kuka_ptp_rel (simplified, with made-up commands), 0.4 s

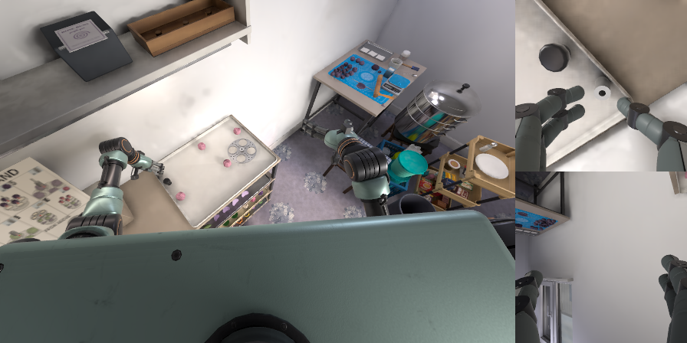R joints -18 19 140 3 -56 -73, 500 -269 1199, 91 0 -42, 0 100 0, 126, tips 0 -75 146, 12 74 147, -12 74 147. L joints 18 28 63 30 -77 -110, 515 466 913, 12 -2 -99, 13 99 0, 35, tips 0 26 145, 12 -26 146, -12 -26 146. Torso joints 918. Base. Camera 115 -4 1658, 43 -3 -90, -7 -100 0

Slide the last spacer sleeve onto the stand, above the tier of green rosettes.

L: PTP_REL {A1 1.52, A2 -1.44, A3 -5.67, A4 -1.05, A5 3.84, A6 -2.04}
L: GRIP(33.8)
L: SET_thumb({thumb_x 0.0, thumb_y 3.1, thumb_z 1.6})
L: SET_index({index_x 0.0, index_y -2.1, index_z 1.6})
L: SET_middle({middle_x 0.0, middle_y -3.1, middle_z 1.6})
